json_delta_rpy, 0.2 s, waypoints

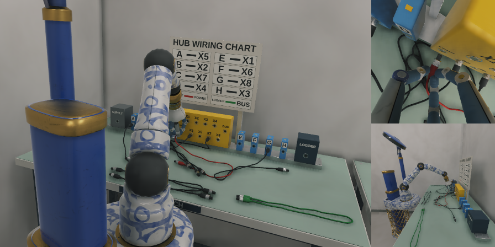R 619 291 71, 36 7 -93, 16 -99 -2, 7, tips 0 -15 147, 6 8 145, -7 7 144. Base. Camera -480 -447 545, 80 51 -31, 55 -83 6

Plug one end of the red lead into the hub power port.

{"arm": {"position": {"x": 5.6, "y": 0.3, "z": -0.2}, "rotation": {"roll": -0.2, "pitch": -0.7, "yaw": -0.1}, "grip": 0.00, "thumb": {"thumb_x": 0.0, "thumb_y": 13.3, "thumb_z": -6.4}, "index": {"index_x": -8.2, "index_y": -9.9, "index_z": -6.3}, "middle": {"middle_x": 6.3, "middle_y": -6.1, "middle_z": -4.3}}, "base": {"forward": 0.1, "left": 0.0, "turn_left": 0.0}}
